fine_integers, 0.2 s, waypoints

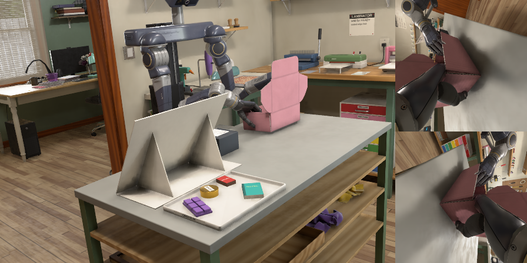R 494 -5 883, 57 9 -82, -6 100 6, 8, tips 16 38 122, 21 61 125, 4 61 125, -12 62 121, -28 62 109. L 488 227 877, 57 -6 -82, 3 100 -5, 12, tips 15 -34 124, 20 -60 125, 4 -61 124, -12 -57 122, -27 -59 109. Base. Camera 1661 -1441 1385, -71 65 -27, 69 71 -9
49377,-498,88264,-579,25343,1046,816,1605,3800,12208,2063,6120,12504,374,6114,12519,-1230,6223,12088,-2759,6180,10898,48831,22684,87718,227,25316,-785,1182,1509,-3351,12395,2037,-5983,12496,384,-6084,12428,-1247,-5715,12154,-2687,-5869,10938,0,0,0

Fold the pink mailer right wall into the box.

49266,-595,86752,-685,25284,1022,648,1594,3933,12134,2060,5994,12484,379,6005,12482,-1231,6133,12087,-2759,6120,10889,48819,22693,86536,261,25329,-772,1146,1521,-3394,12386,2049,-5986,12491,386,-6005,12427,-1234,-5612,12123,-2698,-5849,10936,23,-12,-5
